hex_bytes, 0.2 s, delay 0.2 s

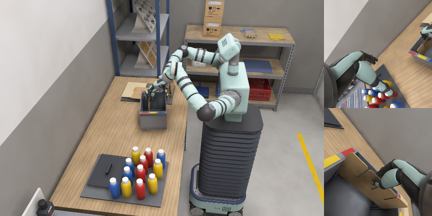R -102 1120 1590, -9 100 2, -100 -9 2, 0, tips 12 34 104, 17 44 105, 3 46 105. L -30 885 1316, 0 100 0, 99 0 -13, 81, tips 13 10 103, 18 -89 104, 3 -90 105. Base. Camera 1307, -1 60 80, 100 1 0

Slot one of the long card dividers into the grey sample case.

801800808800800800FFF800800800800800800800800800800800800800800800000800800800800800800800800800800800800
